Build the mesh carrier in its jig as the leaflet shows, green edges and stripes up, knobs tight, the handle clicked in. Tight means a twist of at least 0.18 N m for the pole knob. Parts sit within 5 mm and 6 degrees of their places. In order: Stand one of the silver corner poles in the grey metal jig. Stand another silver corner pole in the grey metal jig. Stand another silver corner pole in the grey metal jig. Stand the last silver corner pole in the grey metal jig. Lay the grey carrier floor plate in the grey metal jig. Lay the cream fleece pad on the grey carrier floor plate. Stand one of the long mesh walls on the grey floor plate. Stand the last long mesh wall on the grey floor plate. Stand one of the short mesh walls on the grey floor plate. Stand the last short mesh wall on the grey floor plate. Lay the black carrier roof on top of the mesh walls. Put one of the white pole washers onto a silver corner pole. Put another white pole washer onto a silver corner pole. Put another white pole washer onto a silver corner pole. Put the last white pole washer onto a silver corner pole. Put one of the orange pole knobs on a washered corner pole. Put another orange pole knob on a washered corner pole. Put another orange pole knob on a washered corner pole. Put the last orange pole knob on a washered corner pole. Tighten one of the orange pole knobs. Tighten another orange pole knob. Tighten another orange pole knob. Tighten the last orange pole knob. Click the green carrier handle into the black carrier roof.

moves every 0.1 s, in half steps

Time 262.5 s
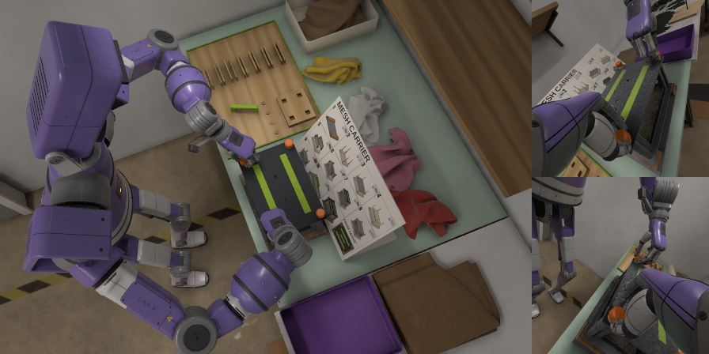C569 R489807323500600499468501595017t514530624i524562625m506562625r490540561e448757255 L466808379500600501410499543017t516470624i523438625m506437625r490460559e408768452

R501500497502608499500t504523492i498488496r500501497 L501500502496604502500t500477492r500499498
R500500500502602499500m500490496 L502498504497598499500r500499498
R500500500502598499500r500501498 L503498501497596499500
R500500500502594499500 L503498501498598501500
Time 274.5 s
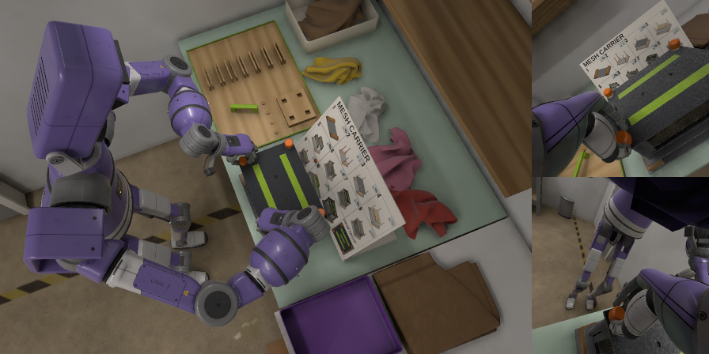C569 R489807323500600500409500541019t515529624i524563625m506563625r490540565e459750270 L467808379500600500406500465020t515472624i524438625m506437625r490459565e415779437

R500500500500556500500t501517495m500494497 L500500500500552500500i499505498e484460555
R499500498499592498500i498491498m500494498r500500497 L500500500500588500500t501485496i499507498m500508497r500500497
R499500498499608498500t503517495i498490497m500492497r500500497 L497500499500606500500t500483495i498508498m499509496r500500497
R498500501502610499500t504519494i498489496e441502414 L497500499498606501500t500481494i498509497m499510496
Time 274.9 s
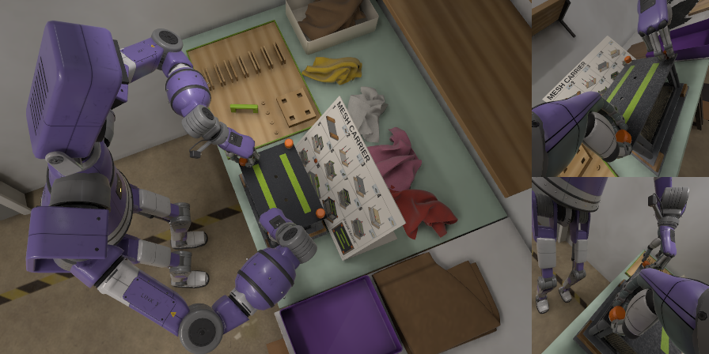C569 R489807323501600499454501589018t513530624i524563626m506563625r490541561e451753257 L467808379500600502404500529018t516471624i524438625m506437625r490459561e411768451

R500500500502610499500t505522493i498488496m500490496r500500497 L498500501498604501500t500478493i498510497m499511495r500500497
R499500498502608499500r500501497 L501500502499604503500t500477492m500512495r500499497
R499500498502600499500 L501500502497598503500
R500500500502596499500r500501498 L503500501496594502500r500499497
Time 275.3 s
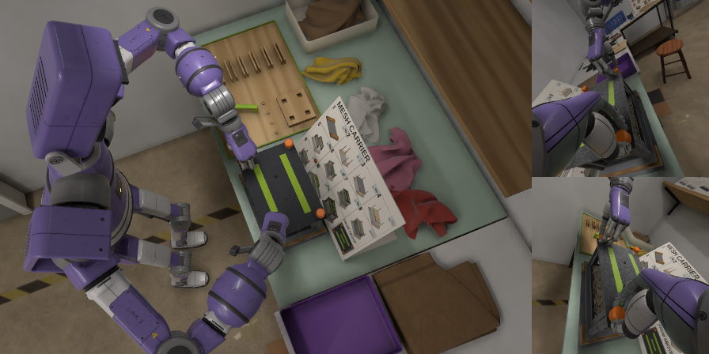C569 R488808323500600499530502595017t514530624i524562626m507563625r490541558e440751243 L467808379500600502450498587018t516470624i524438625m506437625r490458558e411754459

R500500500502588499500 L503500501498592501500r500499498
R500500500502586499500r500501498 L502500499498596501500
R501500502499592498500 L502500499498600501500
R501500502499600498500 L500500500499604503500
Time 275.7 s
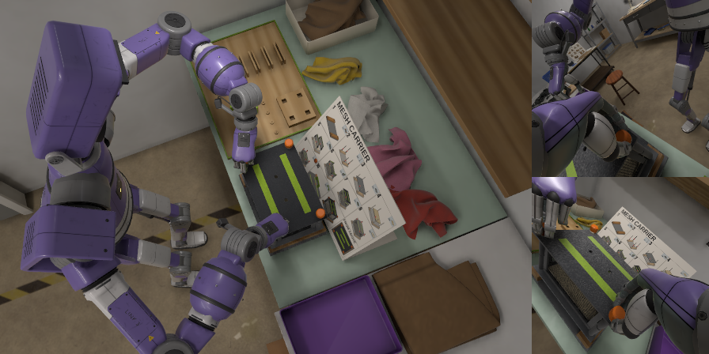C569 R488808323499600499584501555017t514530624i524562626m507563625r490542556e435755241 L467808379501600501520499598018t516470624i524438625m506437625r490458556e421753454

R503500501499606498500 L500500500499606503500
R503500501499608498500 L499500498501604502500e573500438
R500500500499612498500 L499498498501608502500t499478492r500499499
R500500500497602499500t504517495i498491497m499493497 L502498499501600502500t499483495i499507498m500509497
